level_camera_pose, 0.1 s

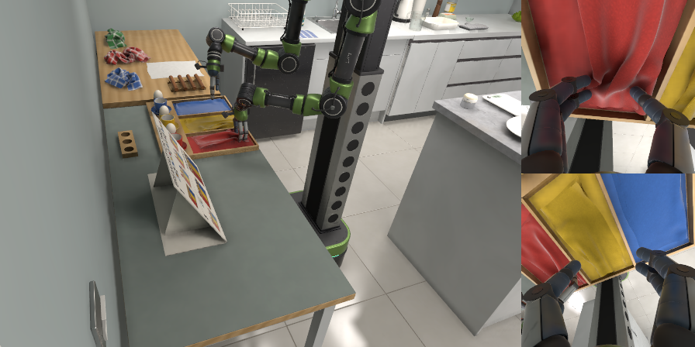R -159 734 1596, 0 100 0, 0 0 100, 79, tips 0 -49 146, 12 47 147, -12 47 147. L -27 859 1434, 1 100 -2, -37 3 93, 55, tips 0 40 145, 12 -32 146, -12 -31 146. Base. Camera 1685, 5 60 80, 100 -8 0
R460683649500600500500500600079t500500500i500500500m500500500 L493715608501600498463503593055t500500500i500500500m500500500 B500500500

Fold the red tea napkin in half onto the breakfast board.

L493715608501600497463504593027t500482497i500512498m500512498
